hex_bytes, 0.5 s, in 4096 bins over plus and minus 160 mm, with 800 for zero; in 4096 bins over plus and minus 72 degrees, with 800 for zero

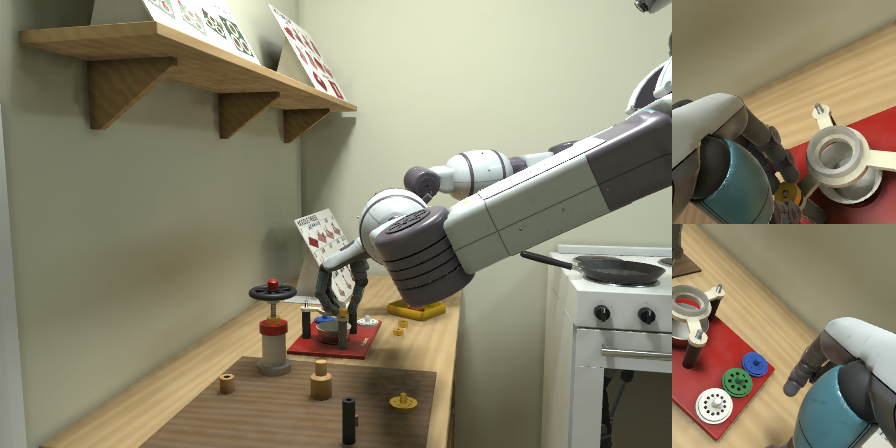R 121 291 1510, 0 100 0, -100 0 -1, 38, tips 22 18 153, 21 98 155, 8 54 93. L 14 340 1250, 1 100 1, 100 -1 -2, 17, tips 21 -38 153, 34 -75 154, 9 -75 154. Base. Camera 457, 0 12 99, 100 1 0

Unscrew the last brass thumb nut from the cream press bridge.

800800800800800800AEC8008008008008008008008008008068007FD7FE8023EDFB1800800800800800800800800800800800800
